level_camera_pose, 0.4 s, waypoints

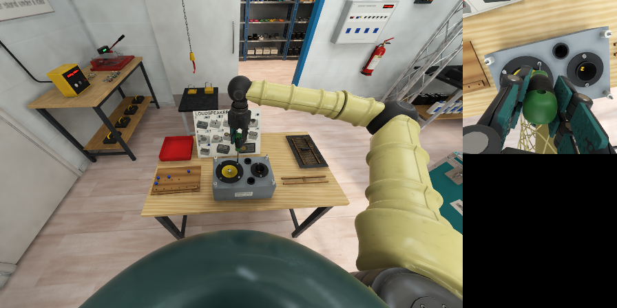R 33 476 517, 1 100 0, 90 -1 -44, 31. Base. Head -5 48. Camera 789, 0 74 67, 100 0 0
R508619379501600500590499456031 B500500500 E500500

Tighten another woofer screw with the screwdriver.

R508619379500600499568499426000
